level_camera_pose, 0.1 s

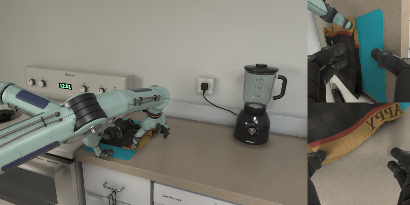R -9 532 1039, -9 89 45, 85 -17 49, 131, tips 0 -78 176, 15 75 178, -15 75 178. L -174 514 958, 43 66 62, -30 75 -59, 50, tips 0 37 177, 15 -35 178, -15 -36 178. Camera 569, 0 32 95, 100 -1 0
R498633510491589545585483549131t500500500i500500500m500500500 L456628489543566562470575441050t500500500i500500500m500500500

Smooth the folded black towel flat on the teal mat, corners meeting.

R496634511492589545585483549131m500501500 L459629489543566562470575441050t500501500
